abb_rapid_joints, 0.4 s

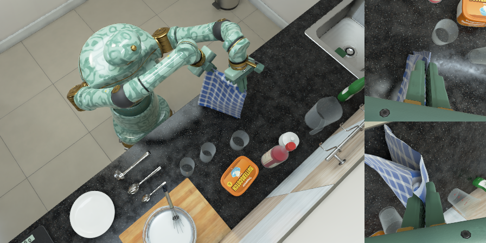R joints 146 -20 -79 55 -93 88 -123, 435 264 283, 23 52 -82, -7 85 52, 4. L joints 138 38 -74 73 146 -143 -88, 593 277 319, 44 -1 -90, -1 -100 0, 4. Torso joints 188. Camera 807 -209 1280, -26 21 -94, 64 77 -1
T_ROB_R: MoveAbsJ [145.7,-19.5,-78.6,54.8,-92.6,88.3,-122.7], vmax, fine, tool0;
T_ROB_R: g_MoveTo 3.5;
T_ROB_L: MoveAbsJ [138.2,38.2,-73.8,73.5,146.0,-143.0,-88.4], vmax, fine, tool0;
T_ROB_L: g_MoveTo 4.2;
Set_torso [188.2];

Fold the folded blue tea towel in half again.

T_ROB_R: MoveAbsJ [150.7,-23.9,-77.5,40.4,-90.1,95.3,-133.2], vmax, fine, tool0;
T_ROB_R: g_MoveTo 0.2;
T_ROB_L: MoveAbsJ [144.3,33.2,-76.9,62.5,148.6,-145.4,-91.9], vmax, fine, tool0;
T_ROB_L: g_MoveTo 5.5;
